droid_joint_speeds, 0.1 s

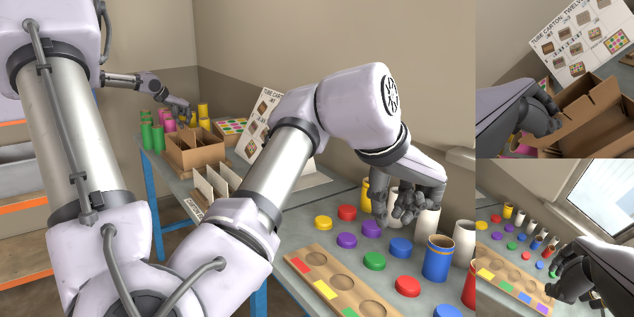R joints -6 49 132 34 -79 32, 438 -381 1074, 1 1 -100, 100 -1 1, 21, tips 15 29 124, 22 65 125, 5 65 125, -11 40 66, -27 37 60. L joints -12 61 87 62 -35 -3, 445 618 936, 8 2 -100, -100 -1 -8, 0, tips 14 -40 124, 21 -53 126, 5 -53 125, -12 -43 56, -28 -40 51. Torso joints 558. Base. Camera 36 -685 1374, 40 82 -40, 89 -46 -4

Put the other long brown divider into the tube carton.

[-0.01, 0.03, 0.00, 0.01, 0.02, 0.02, 0.78, 0.000, 0.000, 0.000, 0.000, 0.000, 0.000, 0.000, 0.000, 0.000, 0.000, 0.000, 0.000, 0.000, 0.000, 0.000, 0.12, -0.19, -0.12, -0.05, -0.05, -0.17, 1.00, 0.000, 0.000, 0.000, 0.000, 0.000, 0.000, 0.000, 0.000, 0.000, 0.000, 0.000, 0.000, 0.000, 0.000, 0.000, -0.001, 0.000, 0.000, 0.00]
